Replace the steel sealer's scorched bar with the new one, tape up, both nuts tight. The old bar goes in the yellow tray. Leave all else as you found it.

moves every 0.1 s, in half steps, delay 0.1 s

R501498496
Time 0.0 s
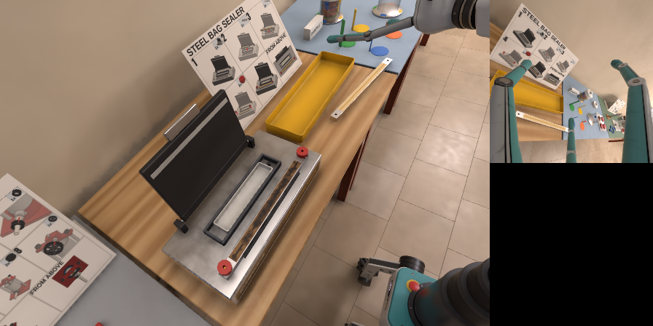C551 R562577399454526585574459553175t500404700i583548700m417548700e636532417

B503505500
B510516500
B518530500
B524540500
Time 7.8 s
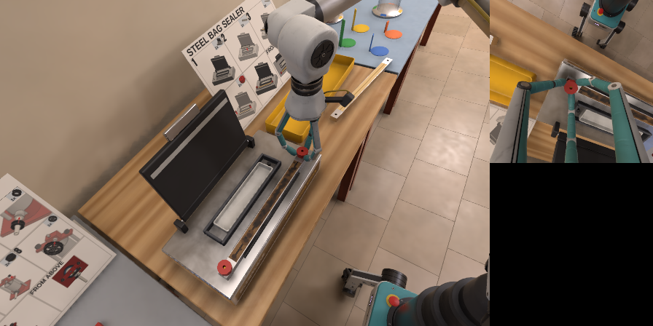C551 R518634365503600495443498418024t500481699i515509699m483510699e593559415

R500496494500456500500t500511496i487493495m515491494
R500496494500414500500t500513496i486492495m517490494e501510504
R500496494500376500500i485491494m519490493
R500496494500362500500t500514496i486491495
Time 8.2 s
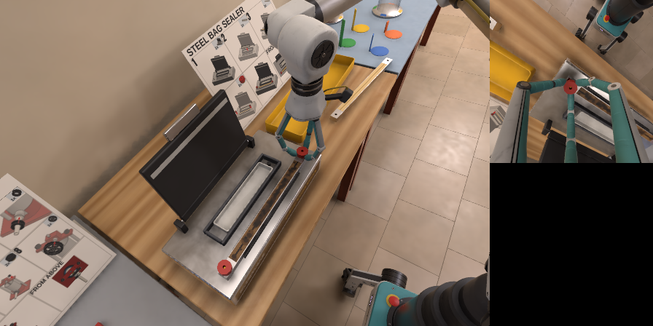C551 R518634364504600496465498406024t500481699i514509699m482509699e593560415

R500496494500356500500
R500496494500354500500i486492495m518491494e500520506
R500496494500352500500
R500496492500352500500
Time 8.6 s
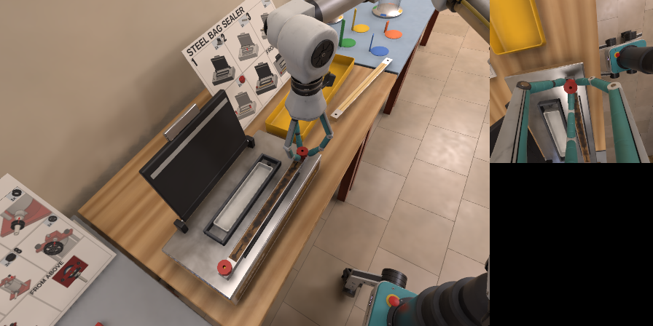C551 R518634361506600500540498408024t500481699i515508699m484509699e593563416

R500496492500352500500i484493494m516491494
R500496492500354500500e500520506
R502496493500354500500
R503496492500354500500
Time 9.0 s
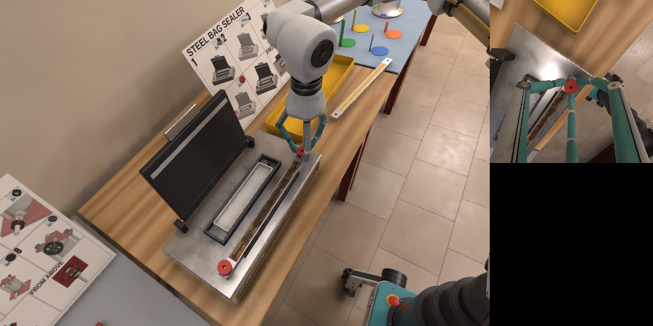C551 R520634359504600504593498464024t500481699i516507699m485510699e592566416

R503496492500352500500i482493493m514490494
R503496492500352500500e501518507
R503496492500352500500e506518506
R503496492500354500500e506516506
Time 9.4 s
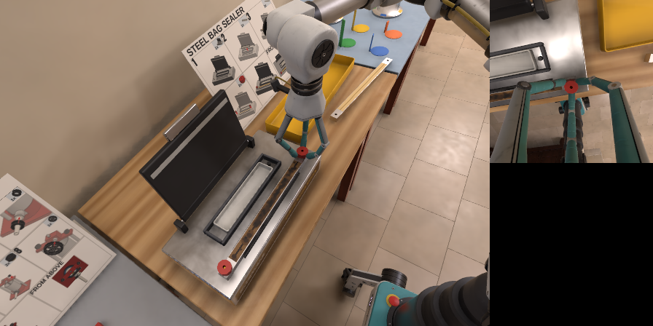C551 R523634359500600506592498540024t500481699i516508699m485510699e592568417

R503496492500354500500m513488494e506518506
R503496492500354500500e501520504
R504496493500352500500e506518506
R504498493499352499500e501520504
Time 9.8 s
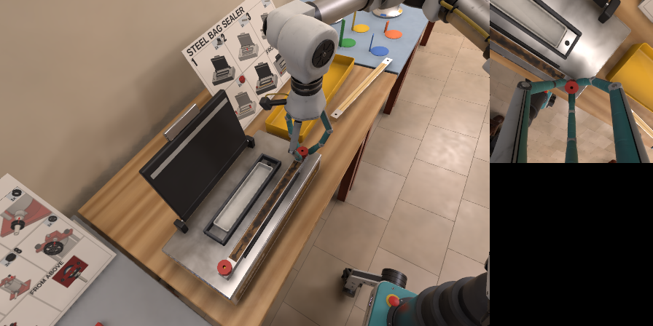C551 R525634361495600504537498593024t500482699i516510699m484510699e591570417

R504498493499352499500t500512496m515487494e506518506
R504496493500354497500e503520506
R506496494500354500500e503514503
R506498494500354500500
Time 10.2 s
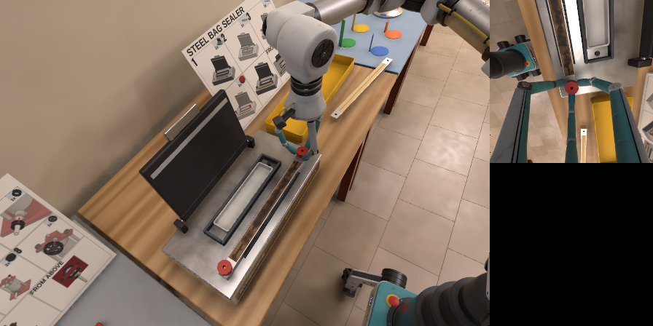C551 R525634364494600500460498592024t500483699i515511699m483511699e591572417

R504498496500354500500
R504498496500352500500i484488493
R504496496500352500500e504516504
R503496497500360500500t500508498i489491496m514491496
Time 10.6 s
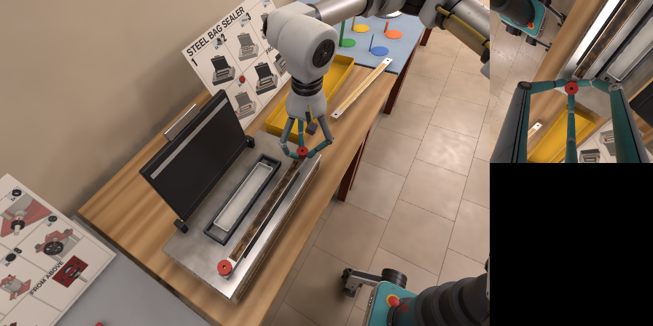C551 R523634367496600496407498536024t500483698i513511698m482510700e591575418

R501496496500396500500t500503499i496497499m505497499
R501498496501446499500t500499500i501501500m500501500
R501498496501518499500i502501500m500501500
R501498496500578500500t500499500i502501500m499501500
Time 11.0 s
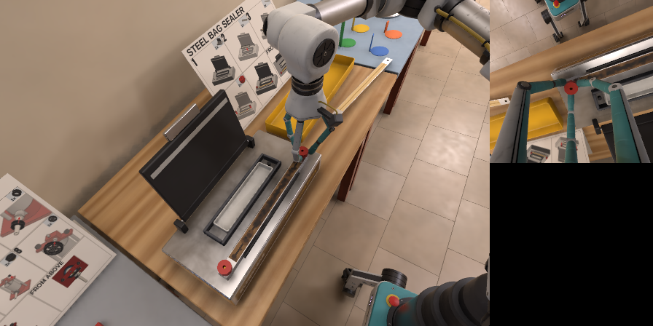C551 R521634367498600494401498485027t500481699i514512699m480510700e591576418

R503498497500618500500t500498500i503501500m499501500e510488502
R503498497500636500500t500494500i506503500m496502499
R501498499500642500500t500493500i507502500m495502499
R500498497500644500500m497502499
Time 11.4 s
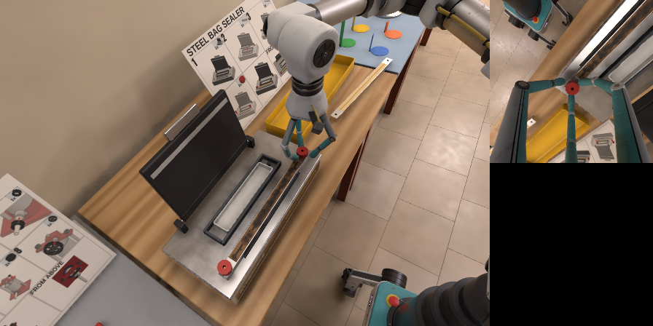C551 R524634366496600496410498543036t500477699i519514699m478513700e591575418

R500498497500646500500e506490500
R500498497500646500500m501500500
R500496497500646500500t500499501i501500501
R500498497500646500500e510486502
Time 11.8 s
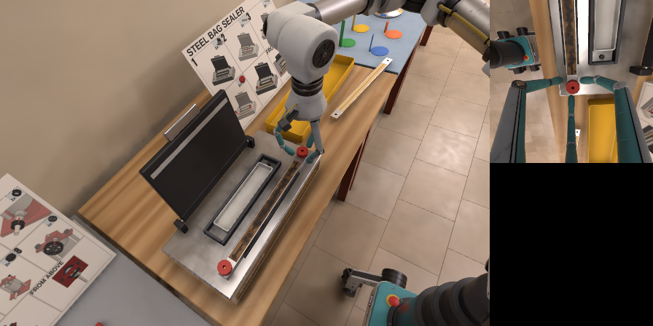C551 R526634364495600500466498594042t500473699i523514699m476514699e591573418

R500498497500644500500
R500498497500644500500i500499500
R501496496500644500500
R501496496500646500500e506486500
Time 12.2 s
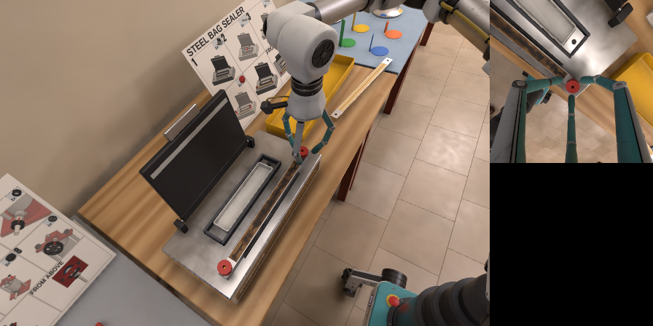C551 R526634361496600504542498591043t500473700i524514700m476514699e591571417

R501498496500646500500
R500498497501646499500
R500498497501646499500
R501498499501646499500
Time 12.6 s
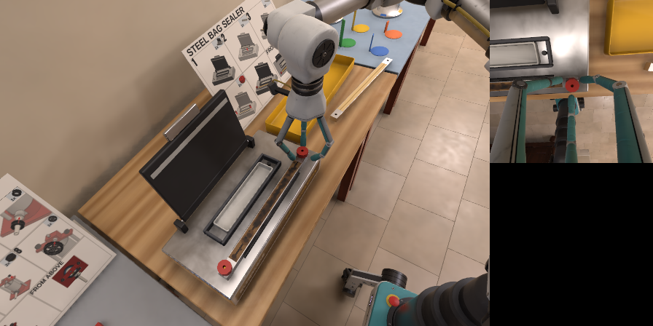C551 R523634358500600505594498534043t500473700i524514700m476514699e592569417

R501498499500646500500e509482497
R503496497501644501500
R500496497501644501500
R501498496500644500500
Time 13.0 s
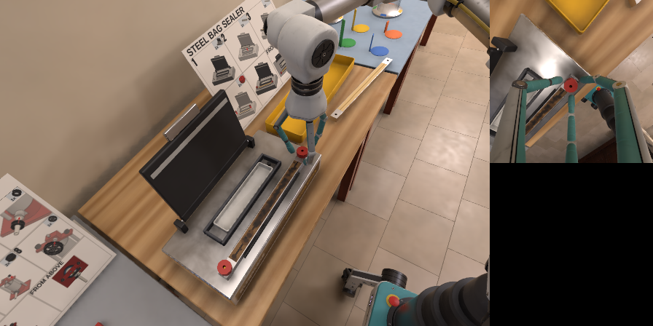C551 R520634359504600504590498457043t500473700i524514700m476514699e592566416

R500498497500646500500e507486499
R500498497500646500500
R500498497500646500500
R500498497500646500500t500504500i497498500m502499501e506478494
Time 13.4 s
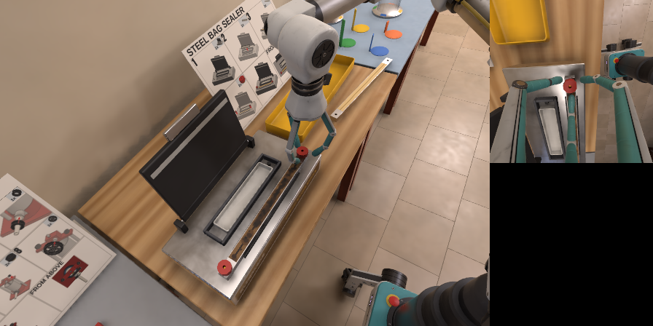C551 R518634361505600500533498406043t500473700i524514700m476514699e593563416

R500498497500646500500t500509500i492496500m507496501
R501498496500638500500t500506500i495497500m509494500
R503498497500600500500t500506500i495497500m505497500
R501498496500558500500t500503499i498499499m502498499
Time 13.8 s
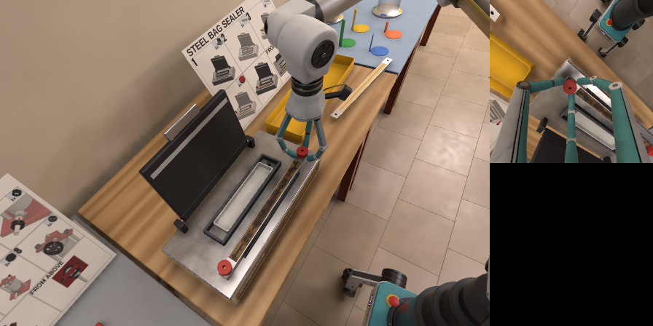C551 R518634364504600496458498409029t500479700i518510700m483511700e593560415

Rt500509497i492495497m508494496
Rt500513496i486492495m514489494
Rt500515495i485491494m517487493
Rt500512496i489494496m514488494
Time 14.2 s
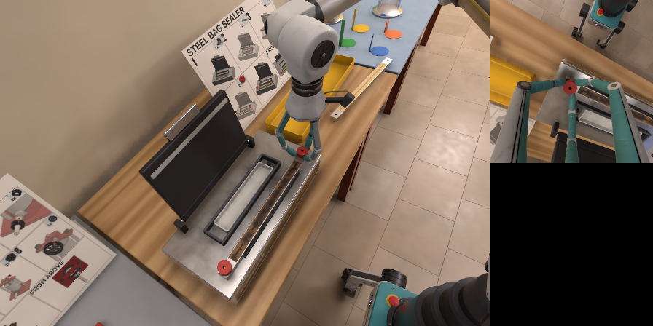C551 R518634365503600495443498418024t500481699i513508698m484511699e593559414

R500496497500476500500t500510497i492496498m511490496
R500496497500436500500
R500496497500394500500i492496497
R500496497500370500500i493495497e501520507
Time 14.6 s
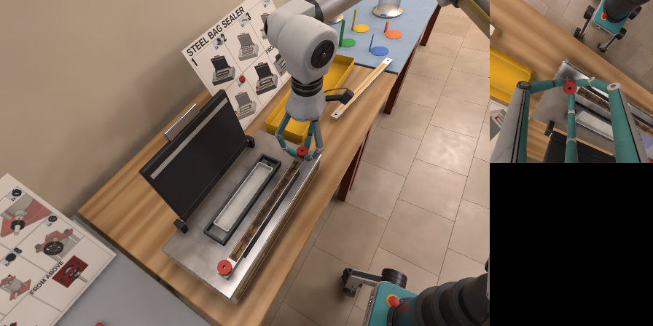C551 R518634364504600496459498409024t500481699i513508698m483510699e593559415

R500498497500360500500i492495497m513491495
R499498496500356500500t500512496i490494496m515490494
R499498496500354500500t500514496i488493496m516489494e501520507
R499496496500354500500t500515495i487493495m516489494
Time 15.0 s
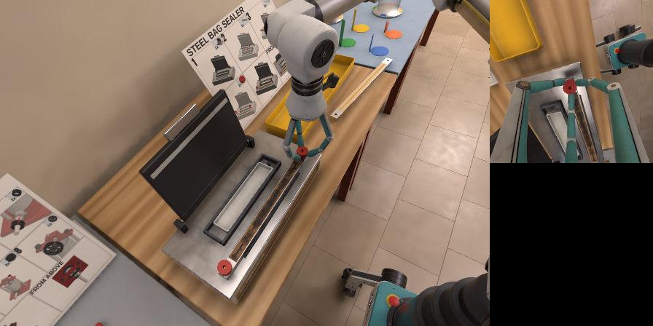C551 R518634362506600499531498405024t500480699i513507698m484509699e593563416

R497496494500354500500
R499496493500354500500
R497496491499354501500e501516504
R500496492499354501500
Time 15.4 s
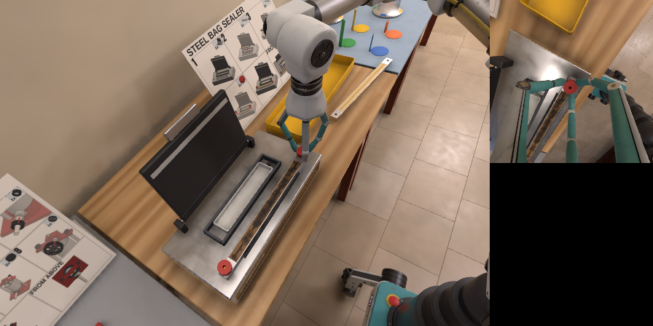C551 R520634360505600504589497455023t500480699i514507698m485510699e592566416

R499496490499354501500
R500496489500354500500t500514496i485492494m513487494
R500496489500354500500
R502496490500354500500e503520506
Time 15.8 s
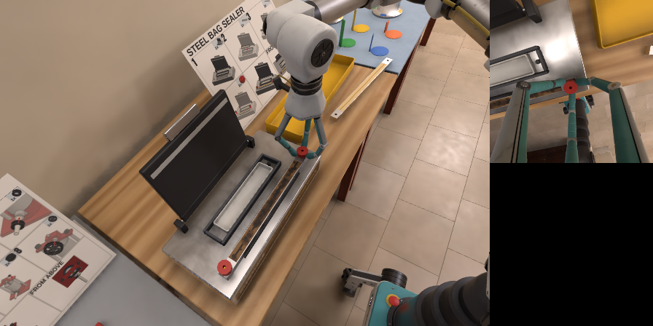C551 R523634359501600506595498531024t500481699i515508698m485511699e592568417

R503496489500354500500e506516506
R503496489499354501500i483492493m512485494e508514506
R503496489500354500500e504514504
R504496490499354499500e507520507
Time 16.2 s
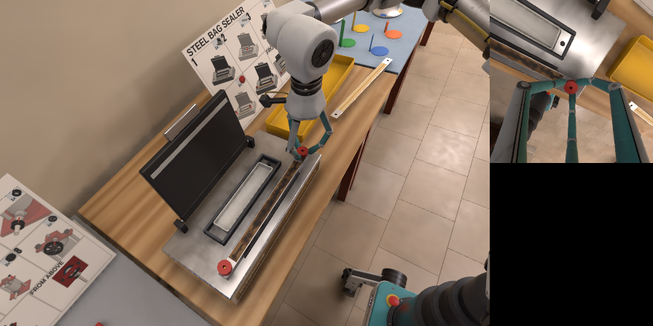C551 R525634361496600505545498589024t500482699i515509698m485511699e591570417

R504496490499354499500e501520504
R506496492499354499500e507522507
R506496492500354500500e504518504
R507496493500354500500e504518504
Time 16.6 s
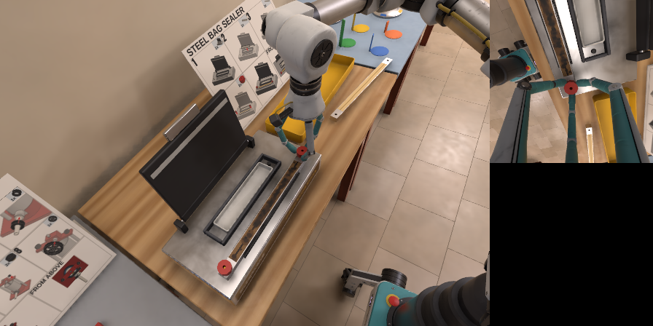C551 R525634364494600500469498595024t500482699i513510698m483511699e591572417

R507498493500354500500e504518504
R506498494501354499500e506516506
R507496496501354499500t500511497i486489495m515485494e503512503
R506496497501354499500e504514504
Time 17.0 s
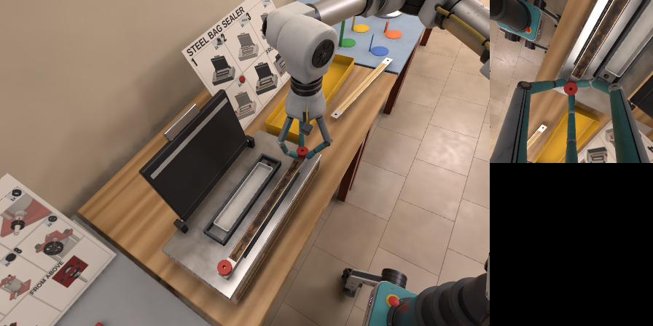C551 R523634366495600496411497545024t500483699i512510698m482511699e591575418

R506498497500376497500t500506498i494494497m508493497
R503498500499418499500t500501500i500500499m501500500
R504498501500482500500t500499500i501501500m500501500
R501498501500550500500t500499500i502501500m499501500
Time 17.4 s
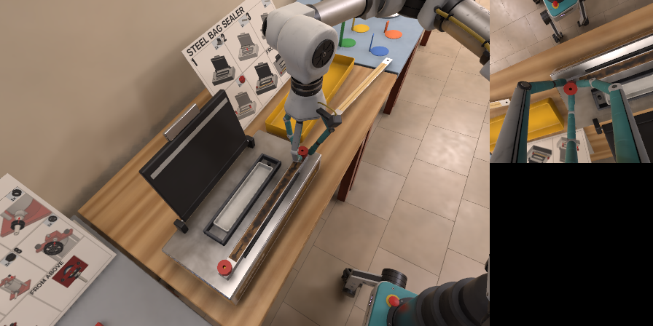C551 R521634367499600494401498485026t500482699i513511698m481512700e590576418

R501498499500600500500t500498500i502501500m498500500e506490500
R501498499500630500500t500497500i501501500m497500500
R500496497500640500500t500493500i506503500m496502500
R500496497500644500500i508502501m497502500
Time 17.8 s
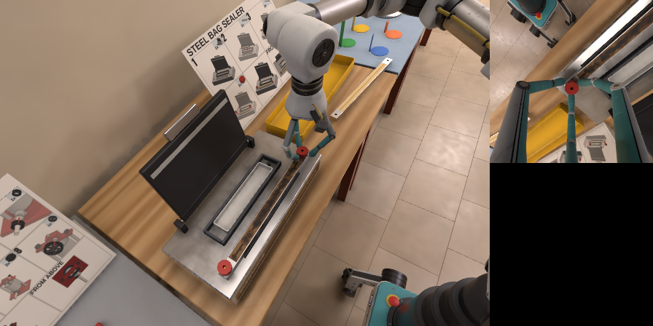C551 R523634367496600496406498534032t500479699i516513698m479512700e591575418

R500498497500646500500t500496500i507501501e507492502
R500498497500646500500i503500501
R501498499500646500500
R500498497500644500500e504486499
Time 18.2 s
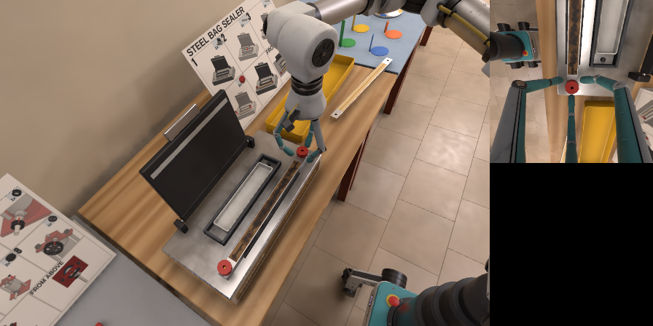C551 R526634365494600500457498590042t500473699i524514699m476514700e591574418

R500498497500644500500
R500498497500644500500
R501496496500646500500e508484500
R503498497500646500500
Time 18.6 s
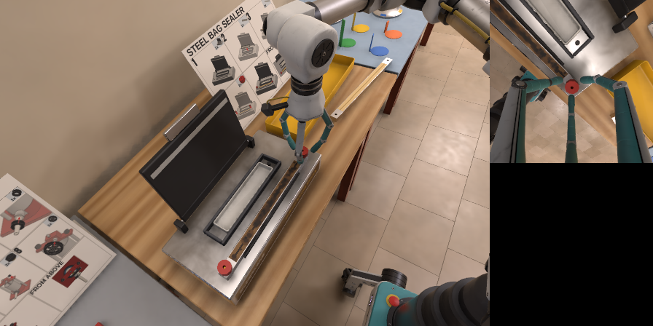C551 R526634361496600503533498594042t500473699i524514700m476514700e591571417

R501498496500646500500
R501498496500646500500
R500496497500646500500e506486497
R500496497501646499500
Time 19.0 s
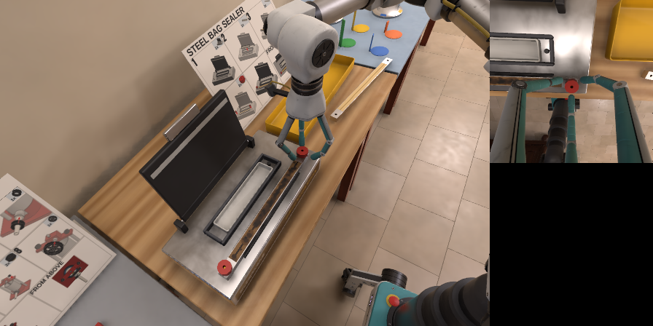C551 R523634359499600505590498543042t500473699i524514700m476514700e592569417

R500498497501644499500
R500498497500644500500
R500498497500644500500e506486497
R503498497500646500500
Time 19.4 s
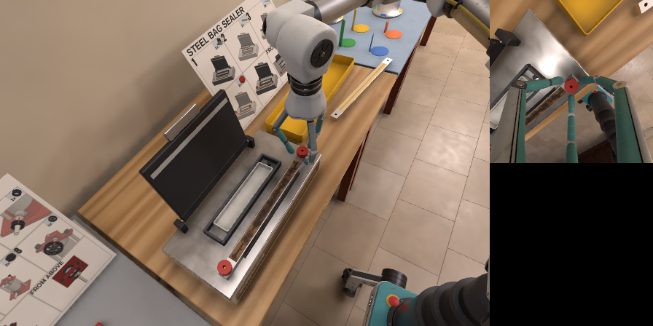C551 R520634359504600504594498466042t500473699i524514700m476514700e592567416

R501498496500646500500
R500498497500646500500e504484496
R500498497500646500500
R501496499500644500500
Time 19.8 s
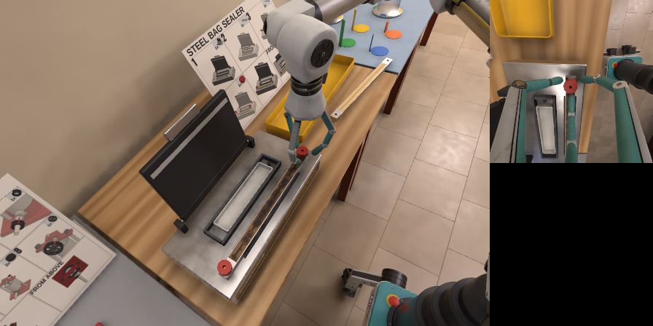C551 R518634361506600500542498409042t500473699i524514700m476514700e593564416

R503498497500644500500t500505501i495497500m505497500e506480494
R501498499500644500500t500510501i491494500m510494500
R500498497500622500500t500503499i495497498m506496498
R500498497500580500500t500502500i499499500m501499500
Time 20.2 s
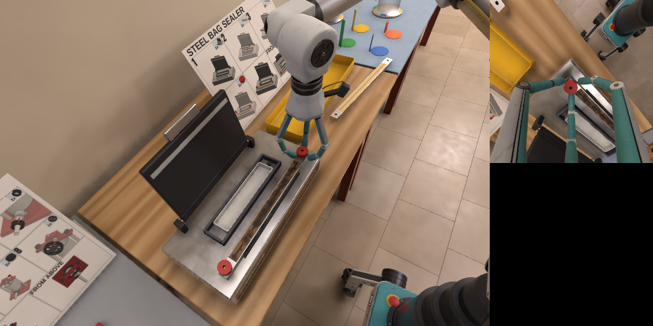C551 R518634364504600496466498406028t500480700i517510700m482511700e593561415

R500498497500540500500i497499500m500499499
Rt500507499i494497499m507495498
Rt500511497i489494497m513492496
Rt500510497m511493497
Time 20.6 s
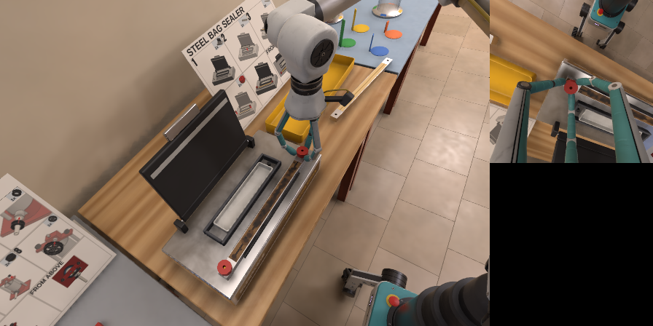C551 R518634365503600495444498418026t500480700i516509699m483510699e593559415

R501498496500492500500t500511497i489493496m512493496
R501496496500456500500t500510497
R501496496500414500500
R501496496500380500500i490493496e501520507
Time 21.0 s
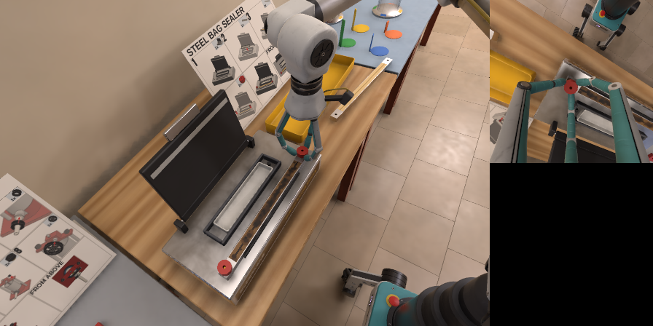C551 R518634365503600495452498412025t500481699i515510699m483509699e593560415

R501498496500364500500
R501498496500358500500t500511497i490492496m513494496
R501496496500356500500t500510497i491492496e500520506
R501498496500354500500t500512496i489491495m514494495
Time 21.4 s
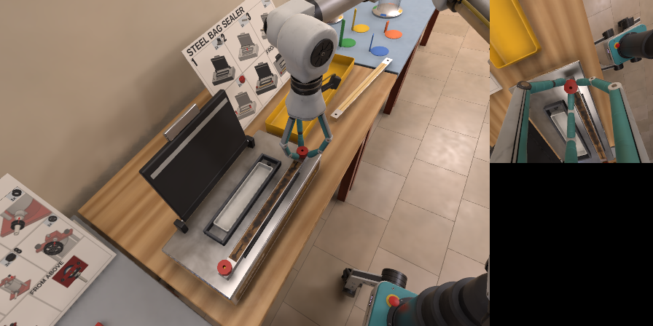C551 R518634362506600499522497402025t500481699i515509699m484509699e593563416

R501496496501354501500t500513496i487491495m516493495
R501498496501354501500t500515495i485490494m517492494e501516504
R501496496501354501500
R501496496500354500500
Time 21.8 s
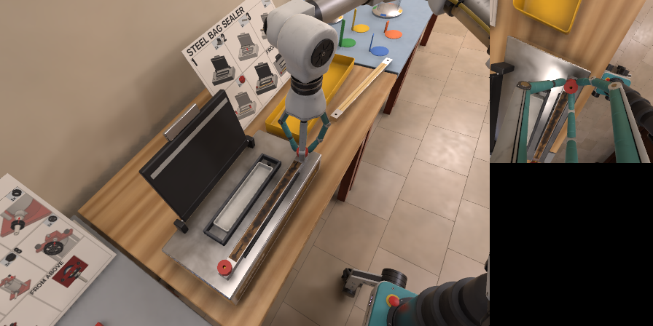C551 R519634360504600503585498447024t500481699i515509699m485509699e592565416

R501496496500354500500i485489494
R501498496500356500500e503518506
R501498496500356500500
R501498496500354500500
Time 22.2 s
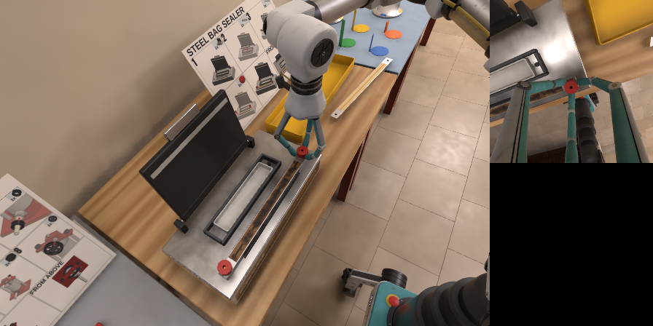C551 R523634359501600505597498522024t500481699i516509699m485510699e592568417

R503498494500354500500
R501498496500354500500m514490495e501518504
R503498494500356500500
R501498496500354500500
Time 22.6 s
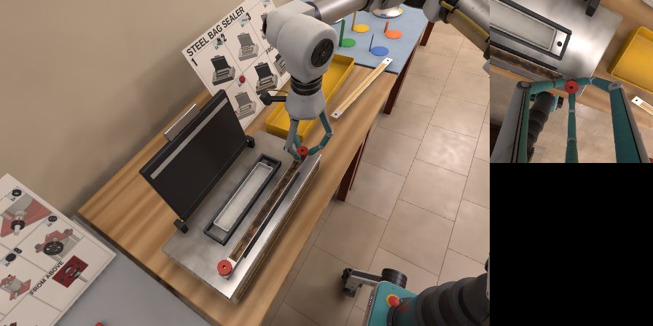C551 R525634361497600504553498585024t500481699i517509699m486510699e592571417

R501498496500354500500
R501498496500354500500e506516506
R501498496500356500500
R501498496500356500500t500513497m515489494
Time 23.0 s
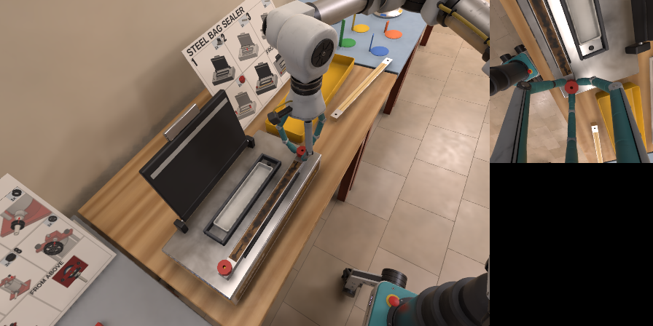C551 R526634364494600501478498597024t500482699i516509699m485510699e591573418

R501498496500354500500e504514504
R501498496500354500500i483488493
R501498496500354500500
R501498496500354500500
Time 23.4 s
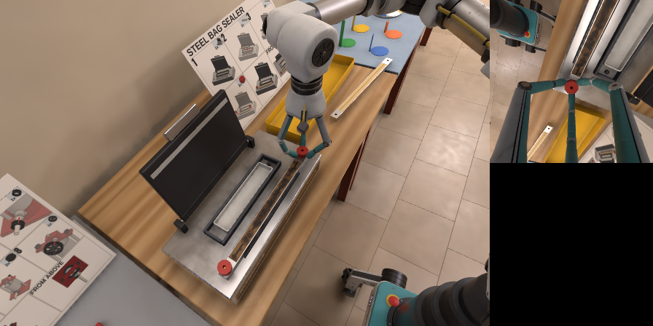C551 R524634367495600497415498553024t500482699i516510699m484510699e591574418

R501498496500362500500t500509497i488490495m513492495e501510501
R501498496500398500500t500503499i496497499m505497499
R501498496500446500500t500499500i501500500m500501500
R501498496500518500500t500499500i502501500m499501500
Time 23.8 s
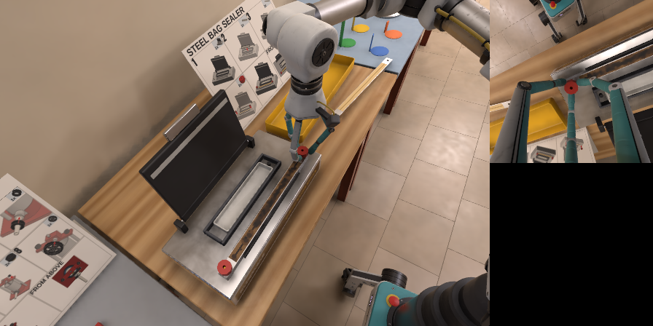C551 R521634367498600494401498488026t500481699i515510699m483510700e591576418

R503498497500578500500t500499500i503500500
R503498497500618500500t500498500i503501500m499501500
R503498497500636500500t500494500i505503500m496502500e506492500
R500498497500642500500t500493500i505503500m494503500
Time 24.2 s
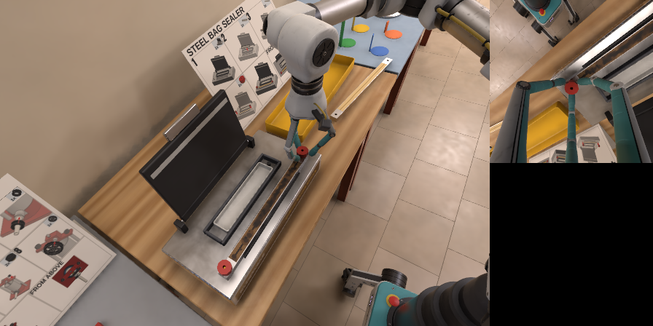C551 R523634367496600495403498524031t500479699i518512699m481512700e591576418

R500498497500644500500m495502500
R500496497500646500500m498501500e504488499
R501498499500646500500
R501496499500646500500
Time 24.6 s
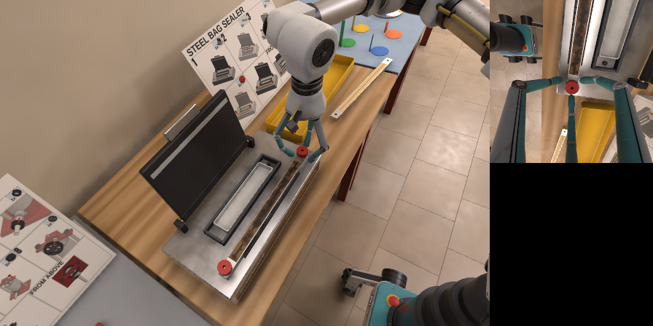C551 R526634365494600499448498585042t500472699i523514699m476514700e591574418

R500496497500646500500i501500501e508484500
R500498497500646500500
R500498497500646500500
R501498496500644500500i500499500
